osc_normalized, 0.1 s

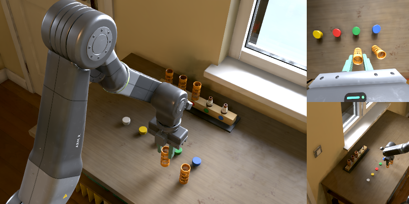R 471 -73 89, 0 0 -100, 1 -100 0, 29. Base. Camera -86 -402 940, 59 40 -70, 59 -81 3

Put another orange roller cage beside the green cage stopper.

[-0.006, -0.002, -0.034, 0.000, 0.000, 0.000, 0.56, 0.000, 0.000, 0.000]
